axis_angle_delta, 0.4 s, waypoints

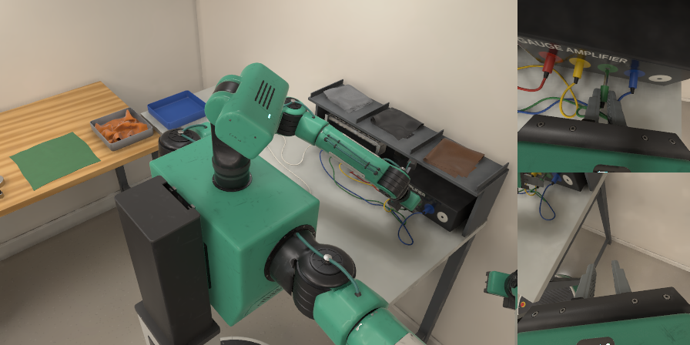R 496 -441 1009, 48 33 -81, 55 -83 -1, 26. L 682 -74 892, 59 0 -80, 0 -100 1, 12. Base. Camera -343 -571 1891, 49 59 -64, 77 -64 0

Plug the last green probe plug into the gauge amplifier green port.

right position: 0.0 0.0 0.0
left position: 0.7 0.1 0.0; rotation: 0.39 -0.92 -0.03 0.1; gripper: 0.0
base: 0.0 0.0 0.0
